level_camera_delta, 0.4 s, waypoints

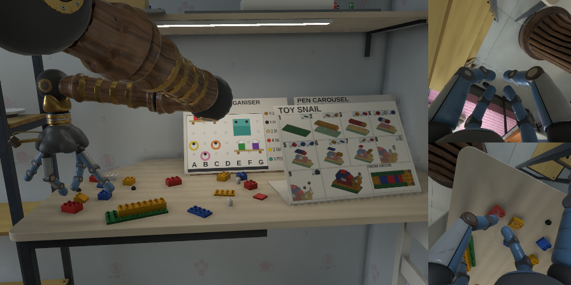R -414 308 811, 1 100 -1, 31 0 95, 16, tips 0 -18 179, 146 0 157, 0 18 179, -138 0 164. L -801 79 757, 0 100 0, 99 0 -17, 30, tips 0 25 178, 25 0 178, 0 -25 178, -25 0 178. Camera 374, 0 23 97, 100 2 0

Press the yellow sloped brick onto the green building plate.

R498502501501501501501t500501500i500500500m500499500r496500497 L501500500500500500501i500500500m500500500r500500500
